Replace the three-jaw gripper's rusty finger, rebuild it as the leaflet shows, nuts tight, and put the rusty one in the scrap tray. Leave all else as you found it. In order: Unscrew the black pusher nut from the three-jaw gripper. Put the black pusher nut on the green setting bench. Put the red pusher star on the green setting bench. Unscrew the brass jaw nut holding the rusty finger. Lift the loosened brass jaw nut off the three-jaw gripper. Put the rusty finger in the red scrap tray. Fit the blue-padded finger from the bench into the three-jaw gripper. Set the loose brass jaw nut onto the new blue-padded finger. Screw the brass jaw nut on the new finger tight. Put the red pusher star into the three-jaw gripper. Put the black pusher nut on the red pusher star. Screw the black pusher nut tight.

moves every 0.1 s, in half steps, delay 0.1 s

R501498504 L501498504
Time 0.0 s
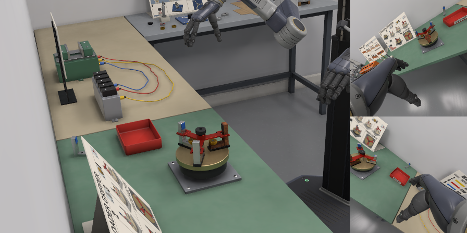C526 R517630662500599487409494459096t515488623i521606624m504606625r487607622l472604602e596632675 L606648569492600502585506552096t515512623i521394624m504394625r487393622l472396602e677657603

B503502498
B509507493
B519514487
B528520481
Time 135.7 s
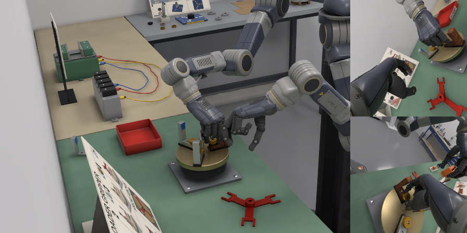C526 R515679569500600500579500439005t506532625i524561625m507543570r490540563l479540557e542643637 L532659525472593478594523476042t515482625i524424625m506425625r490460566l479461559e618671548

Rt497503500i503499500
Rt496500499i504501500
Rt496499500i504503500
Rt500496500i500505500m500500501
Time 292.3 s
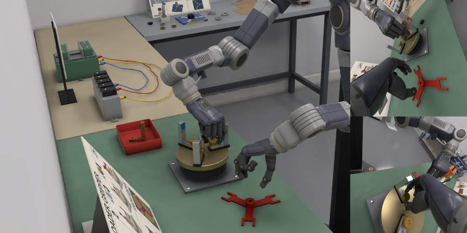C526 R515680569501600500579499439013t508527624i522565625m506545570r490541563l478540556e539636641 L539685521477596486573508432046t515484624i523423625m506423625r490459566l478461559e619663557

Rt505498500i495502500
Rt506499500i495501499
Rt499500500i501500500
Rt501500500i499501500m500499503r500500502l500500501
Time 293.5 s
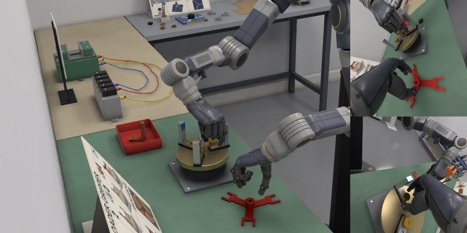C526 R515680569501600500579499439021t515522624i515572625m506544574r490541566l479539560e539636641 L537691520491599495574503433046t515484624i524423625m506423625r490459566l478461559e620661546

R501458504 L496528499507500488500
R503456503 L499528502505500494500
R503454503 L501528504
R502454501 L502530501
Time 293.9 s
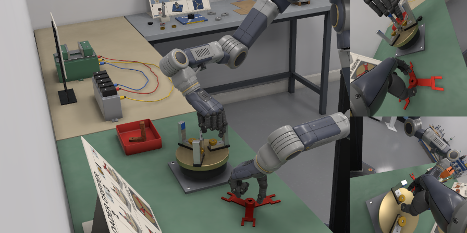C526 R515672569500600500579499439027t515518624i515576625m506544574r490541566l479539560e538635641 L536697520500600500575500434046t515484624i523423625m506423625r490459566l478461559e618659539

R502456501 L502522501
R503460503500502500500
R502462506495508506500
R501466510492514509500
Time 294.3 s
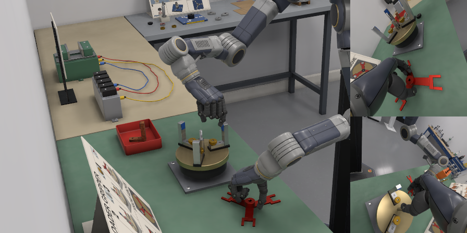C526 R515662569500600499578500438027t515518624i515576625m506544574r490541566l479539560e537633640 L536702520499600500575501434046t515484624i524423625m506423625r490459566l478461559e617659540

R502472520488518510500
R499480532486522510500 Lm501499500
R500492540484526509500
R499504546484530509500
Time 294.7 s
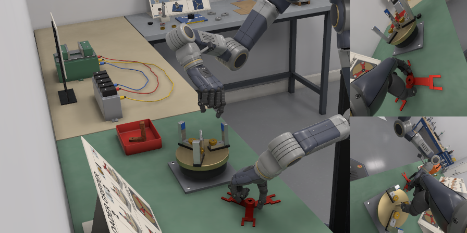C526 R515657574491599491568499427027t515518624i515576625m506544574r490541566l479539560e539639647 L536702520499600500575501434046t515484624i524423625m506423625r490459566l478461559e617659540

R497514547484532509500
R497520545483532507500
R498522542485532505500
R500524540486532502500
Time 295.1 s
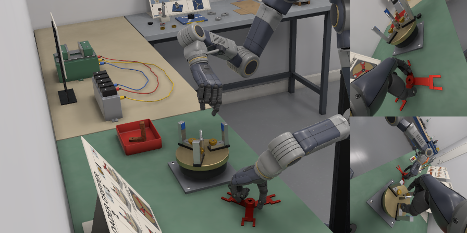C526 R514660583482597481549492413027t515518624i515576625m506544574r490541566l479539560e551651657 L536702520499600500575501434046t515484624i524423625m507422625r490459566l478461559e617659540

R500526540485534500500 Lm499500500
R497526539487534500500
R497526539489534497500 Li501499500
R497528539488534495500
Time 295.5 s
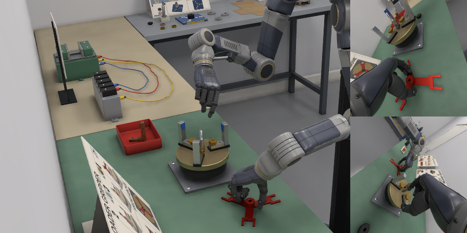C526 R513665591477594477526483405027t515518624i515576625m506544574r490541566l479539560e566659664 L536702520499600500575501434046t515484624i523423625m506422625r490459566l478461559e617659540

R499530538490534495500
R498530536494534494500
R496530537495534491500
R496530537497536489500
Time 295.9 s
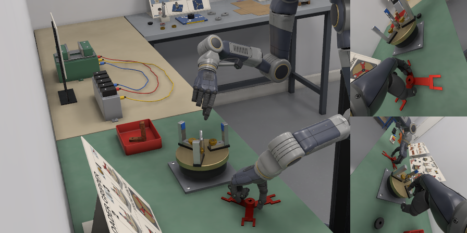C526 R512672599475594477499476403027t515518624i515576625m506544574r490541566l479539560e581663667 L536702520499600500575501434047t515484624i524422625m506422625r490459566l478461559e617659540

R497532539498536488500 Li499500500
R497534539501534489500 Lm501500500
R495532537503532489500
R494532535505528488500
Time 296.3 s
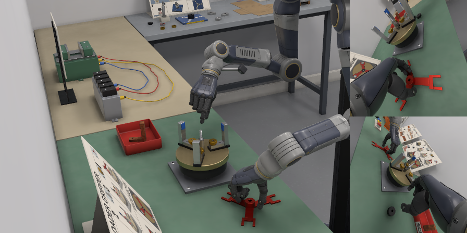C526 R511679607478596482472477407027t515518624i515576625m506544574r490541566l479539560e591663668 L536702520499600500575501434047t515484624i524422625m506422625r490459566l478461559e617659540

R496526528505522490500
R498520521504516493500
R500510513503510495500
hold
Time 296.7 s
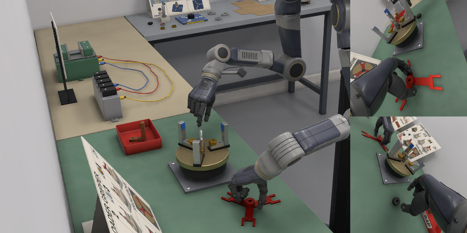C526 R510685613483598488456482412027t515518624i515576625m506544574r490541566l479539560e595663668 L536702520499600500575501434046t515484624i523423625m507423625r490459566l478461559e617659540

hold
R502498501 Lt500499500i500501500m499502500
Lt500495500i500505500m499505500
hold
Li500505500m500504500
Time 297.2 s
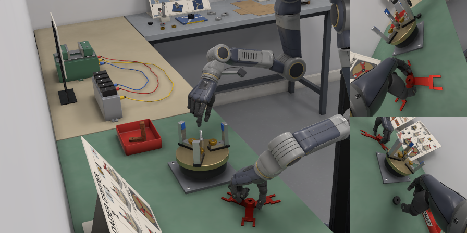C526 R510685613484598489456483412027t515518624i515576625m506544574r490541566l479539560e595663668 L536702520499600500575501434042t515482624i524424625m506426625r490459566l478461559e617659540

Lt500497500i500505500m500504500
Lt500497500i500505500m500504500
Lt500497500i500505500m500504500
Lt500497500i500505500m500504500
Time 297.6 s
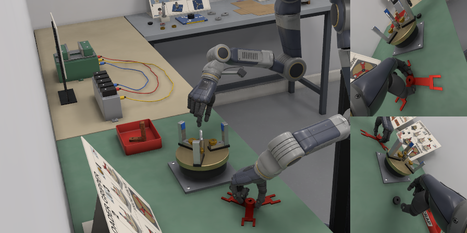C526 R510685613484598489456483412027t515518624i515576625m506544574r490541566l479539560e595663668 L536702520499600500575501434032t516478624i524430625m506431625r490459566l478461559e617659540

Lt499496500i500505500m500504500
Li500505500m500504500
Lt500496500i500506500m500504500
Lt500501500i500506500m500504500
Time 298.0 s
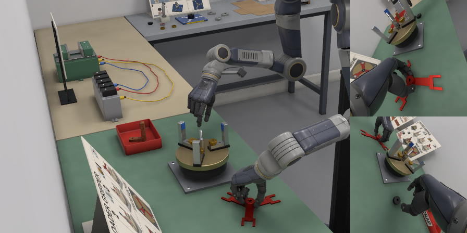C526 R510685613484598489456483412027t515518624i515576625m506544574r490541566l479539560e595663668 L536702520499600500575501434025t515475624i524435626m506435625r490459566l478461559e617659540

Li500506500m501500500
Lt500497499i500502499m500501499
Lt501490498i499502499m500502499r500500499l501500499
Lt501486497i499503498m500505498r500500497l501500497
Li499505498
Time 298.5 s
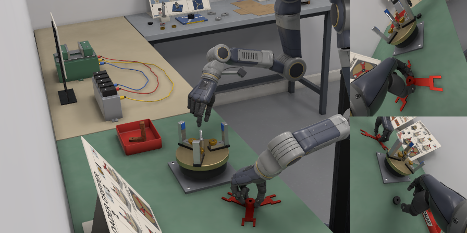C526 R510685613484598489456483412027t515518624i515576625m506544574r490541566l479539560e595663668 L536702520499600500575501434023t515475624i524438626m506437625r490459566l478461559e617659540

Lt500489498r500500497
Lt500492499i499504499m500503499r500500497l501499498
Ll501499498
Lt500491498m499504499r500500497l500499498
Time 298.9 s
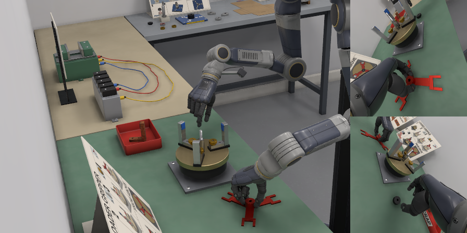C526 R510685613484598489456483412027t515518624i515576625m506544574r490541566l479539560e595663668 L536702520499600500575501434022t515474624i524438625m507437625r490459562l479460556e617659540

Lt500489498l500500498
Lt500488497i499505499m500505498r500499497l500500498
Lm500505498l500499498
R500500500 Lr500499498l500499498
Lr500499498
